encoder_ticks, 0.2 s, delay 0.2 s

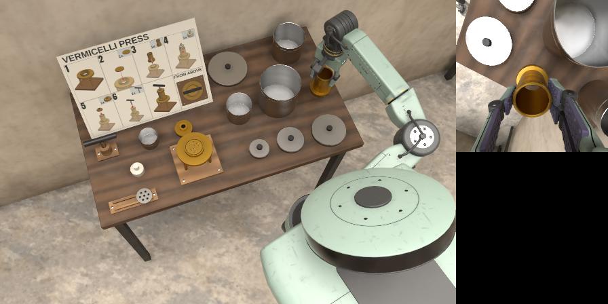R joints 88 100 -80 91 -80 100 -103, 629 -357 127, 0 0 -100, 95 30 0, 51. Torso joints 580. Base. Camera 83 326 1419, 34 -20 -92, -51 -86 0
3046,3185,1136,3082,1141,3183,879,51,580,0,0,2048

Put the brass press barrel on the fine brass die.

3045,3204,1144,3074,1158,3192,838,41,580,0,0,2048
